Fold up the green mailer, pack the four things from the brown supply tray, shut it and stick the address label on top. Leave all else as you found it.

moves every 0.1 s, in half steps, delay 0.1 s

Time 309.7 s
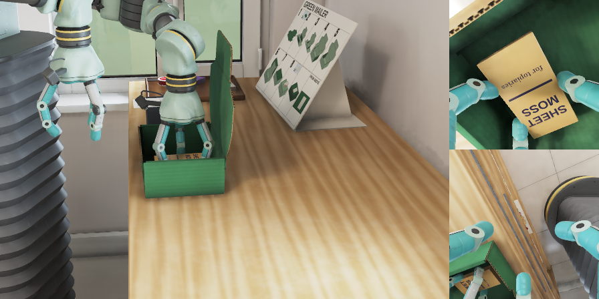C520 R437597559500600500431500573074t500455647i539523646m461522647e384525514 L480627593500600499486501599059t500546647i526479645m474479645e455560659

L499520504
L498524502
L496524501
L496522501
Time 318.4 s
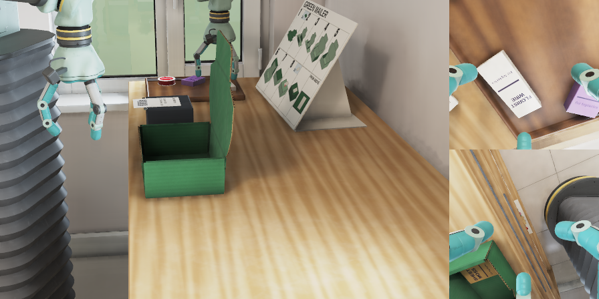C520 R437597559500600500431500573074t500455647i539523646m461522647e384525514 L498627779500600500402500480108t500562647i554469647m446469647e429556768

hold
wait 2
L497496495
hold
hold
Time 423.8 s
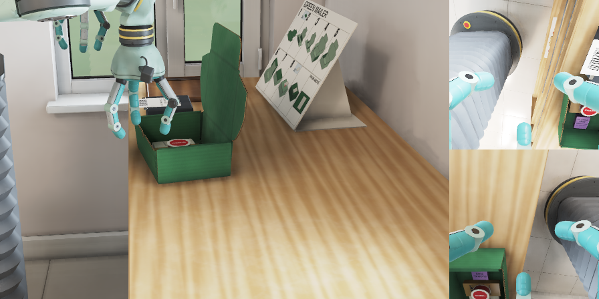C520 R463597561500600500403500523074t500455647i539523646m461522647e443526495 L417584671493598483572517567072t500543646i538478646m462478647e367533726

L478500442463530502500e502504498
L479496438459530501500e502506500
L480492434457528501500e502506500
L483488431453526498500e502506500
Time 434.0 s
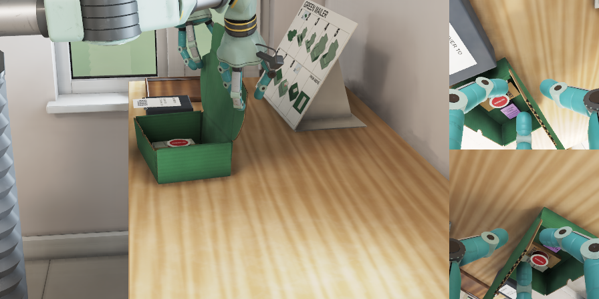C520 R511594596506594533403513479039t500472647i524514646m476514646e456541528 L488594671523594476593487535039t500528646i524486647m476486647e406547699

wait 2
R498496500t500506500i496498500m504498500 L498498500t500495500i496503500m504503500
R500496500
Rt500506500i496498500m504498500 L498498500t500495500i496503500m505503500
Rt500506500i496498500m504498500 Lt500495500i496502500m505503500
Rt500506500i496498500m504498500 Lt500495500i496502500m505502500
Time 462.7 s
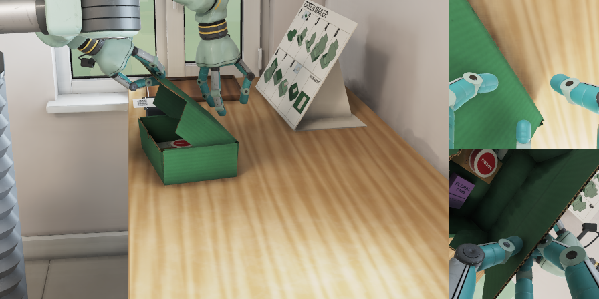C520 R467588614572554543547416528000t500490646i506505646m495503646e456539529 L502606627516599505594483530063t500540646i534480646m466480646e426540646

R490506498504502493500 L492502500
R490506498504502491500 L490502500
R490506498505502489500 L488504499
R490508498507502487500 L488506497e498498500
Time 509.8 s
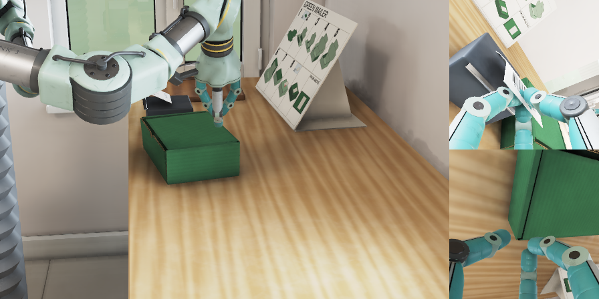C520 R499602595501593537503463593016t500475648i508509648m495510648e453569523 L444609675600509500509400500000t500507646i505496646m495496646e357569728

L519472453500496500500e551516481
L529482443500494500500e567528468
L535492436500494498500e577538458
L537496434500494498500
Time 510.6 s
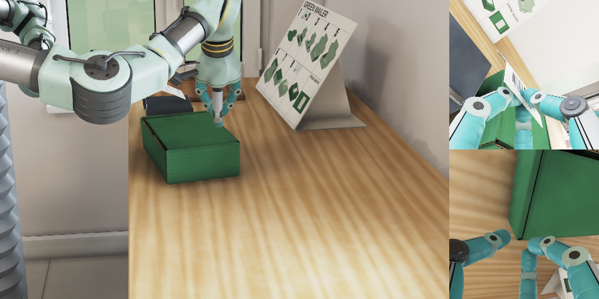C520 R499602595501593537503463593016t500475648i508509648m495510648e452569523 L454604657599509506509400501000t500507646i505496646m495496646e376577717

L534500432500494500500e563538436
L533502434500494500500e561534436
L535502432500494500500
L537500432500494500500
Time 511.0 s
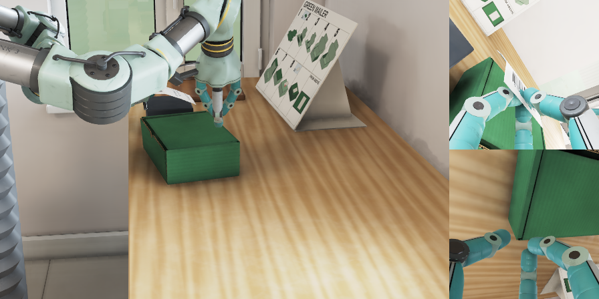C520 R499602594501593537503463593016t500475648i508509648m495510648e452569523 L460604646599509510509400501000t500507646i505496646m495496646e386584707

L537498432500494500500
L535498434500494500500
L535496434
L533498436500496500500
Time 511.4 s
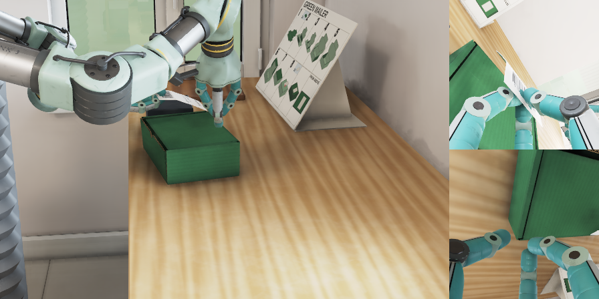C520 R499602594501593537503463593016t500475648i508509648m495510648e452569523 L466605635599509513509400501000t500507646i505496646m495496646e394590695

L529496445500496500500e536510438
L520496455500496500500
L510496474
hold
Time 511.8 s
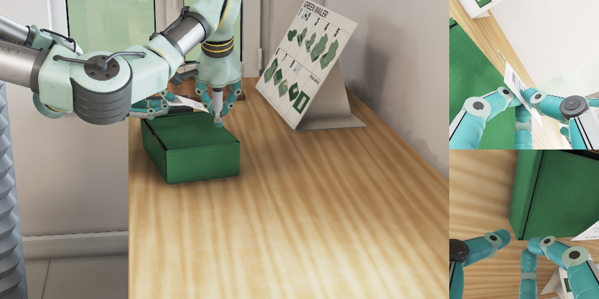C520 R499602594501593537503463593016t500475648i508509648m495510648e452569523 L472605625598509516509400501000t500507646i505496646m495496646e400593684

L498498498
hold
hold
hold
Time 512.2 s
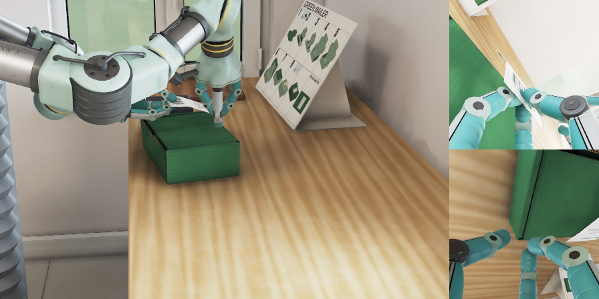C520 R499602594501593537503463593016t500475648i508509648m495510648e452569523 L472605623598509516509400502000t500507646i505496646m495496646e401594682

hold
L497498503
hold
hold
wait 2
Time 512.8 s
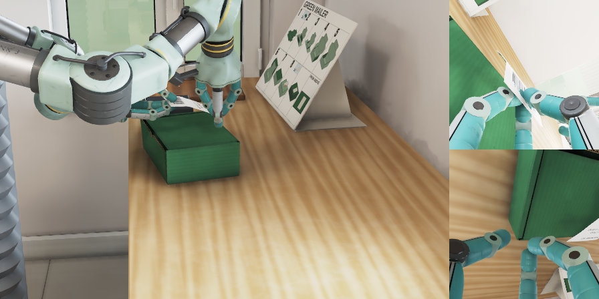C520 R499602594501593537503463593016t500475648i508509648m495510648e452569523 L472605624598509516509400501000t500507646i505496646m495496646e401594683

L496502501
L496508501
L496516501
L496522499
L496524499
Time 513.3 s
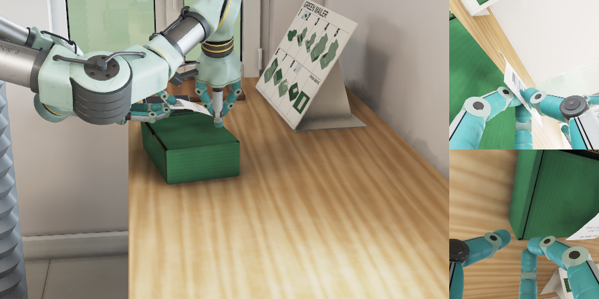C520 R499602594501593537503463593016t500475648i508509648m495510648e452569523 L472607624598509516509400501000t500507646i505496646m495496646e401594683

L496526499
L496524501500500502500
L496524501
L494518501498500508500
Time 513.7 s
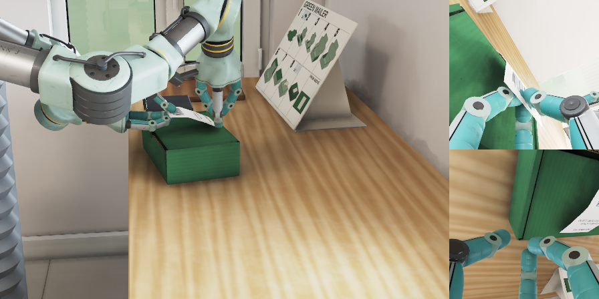C520 R499602594501593537503463593016t500475648i508509648m495510648e452569523 L472611624598510516509400502000t500507646i505496646m495496646e400596682

L494514499497500512500
L494508499497500516500
L492504498497500516500
L492504500498500518500
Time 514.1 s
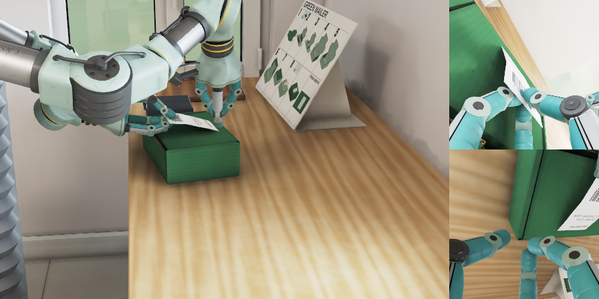C520 R499602594501593537503463593016t500475648i508509648m495510648e452569523 L471614624597516516516401503000t500507646i505496646m495496646e399597682

L492504500498500518500
L494504501498500520500e508488502
L494502499496500520500e510486502
L496500499496500518500
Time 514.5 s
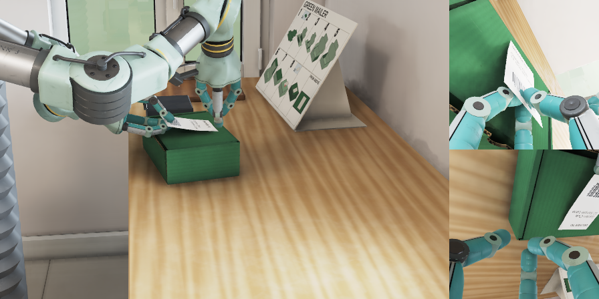C520 R499602594501593537503463593016t500475648i508509648m495510648e452569523 L470616624595527516526404504000t500507646i505496646m495496646e399596682

L496502499497500514500
hold
L496498499499500504500
hold
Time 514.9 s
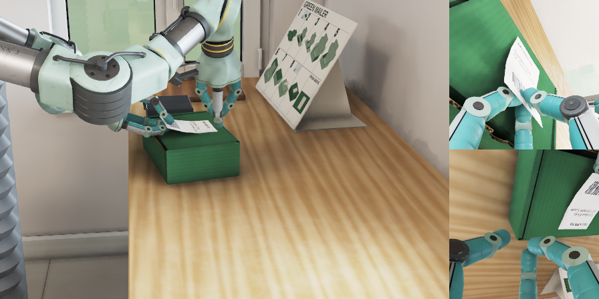C520 R499602594501593537503463593016t500475648i508509648m495510648e452569523 L470617623593534515534406506000t500507646i505496646m495496646e400595683

hold
hold
Rt500504502
hold
Rt500505501
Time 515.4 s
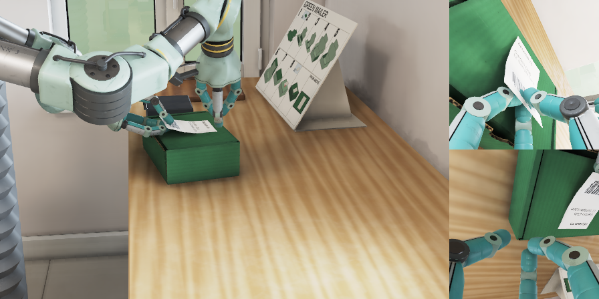C520 R499602594501593537503463593016t500476648i508509648m495510648e452569523 L470616623593535515534406506000t500507646i505496646m495496646e400595683

Rt500508499
Rt500509498
Rt500509498
hold
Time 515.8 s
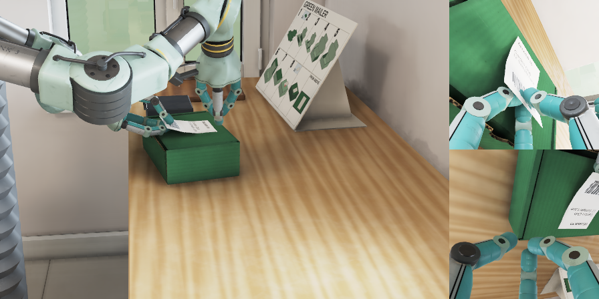C520 R499602594501593537503463593010t500484648i508509648m495510648e452569523 L470616623593534515534406506000t500507646i505496646m495496646e400595683

Rt500503499
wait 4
R497496503
hold
hold
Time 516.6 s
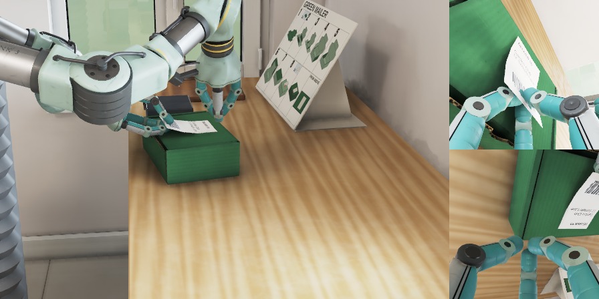C520 R499602594501593537503463593006t500490647i508509648m495510648e452569523 L470616623593534515534406506000t500507646i505496646m495496646e400595683

hold
hold
R493498515498500500500 L500498500
R491500531496500499500
R486504552494498501500 L502498500
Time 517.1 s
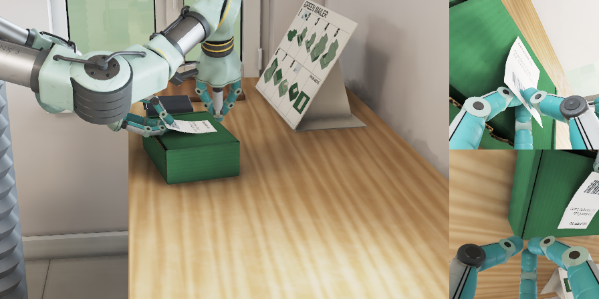C520 R499602595501593537503463593006t500490647i508509648m495510648e453569524 L470616623593535515534406506000t500507646i505496646m495496646e400595683

R484508564492498500500 L502498502
R480512571490498500500
R481514569490498500500
R481514569490498500500
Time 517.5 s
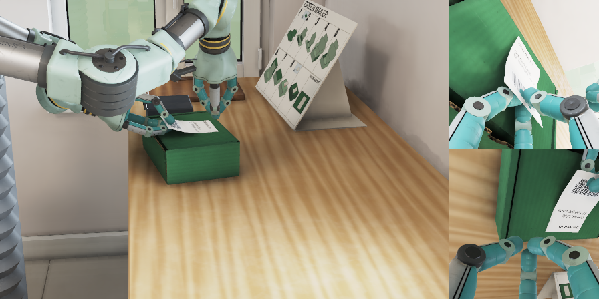C520 R497603604500594533502467594006t500490647i508509648m495510648e454568532 L471617623593534515534406506000t500507646i505496646m495496646e400595683

R483514570492498498500 L498496500
R482514574492498498500
R484516572492498500500e491500588
R486518564490498500500
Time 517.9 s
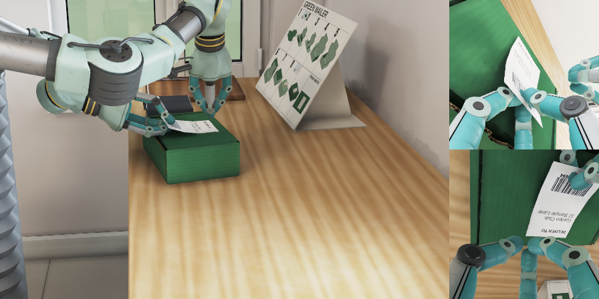C520 R494606616500596528501472596006t500490647i508509648m495510648e454567544 L471617623593534515534406506000t500507646i505496646m495496646e400595683

R488520555492498500500
R491524543494498499500
R493526533496500499500 L498498500
R492526525496500499500
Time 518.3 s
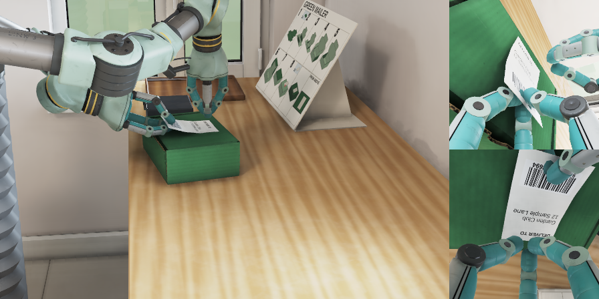C520 R492610626499597523500477597006t500490647i508509648m495510648e452567556 L471616624593534515534406506000t500507646i505496646m495496646e400594682

R492524519496500499500
R493520515
R496516507
R497514503
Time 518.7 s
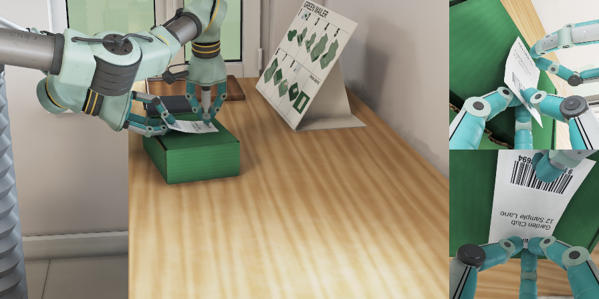C520 R492615630500598521500479598006t500490647i508509648m495510648e451568561 L471617624593534515534406506000t500507646i505496646m495496646e400594683

R498512500
R496510499
R496508499
Rt500499501
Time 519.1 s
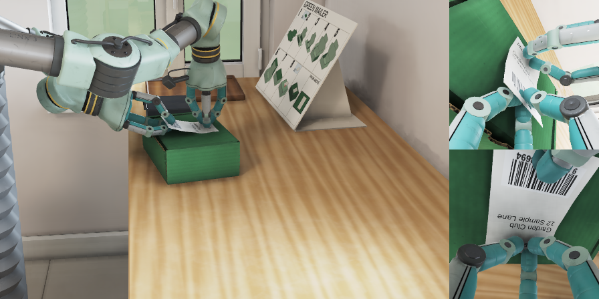C520 R492617630500598521500479598005t500491646i508509648m495510648e450570562 L471616624593534515534406506000t500507646i505496646m495496646e400594683

Rt500497502
Rt500496502
Rt500494503
Rt500492504
R498506500t500491504
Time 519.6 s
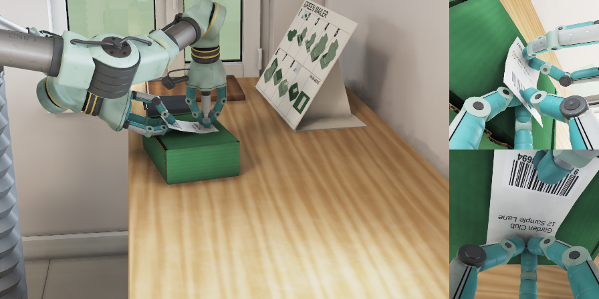C520 R492617630500598521499479598005t500491646i508509648m495510648e450570562 L471616624593534515534406506000t500507646i505496646m495496646e400594683

Rt500491504
hold
hold
Rt500493503 L498494500t500492496i490506494m510506494
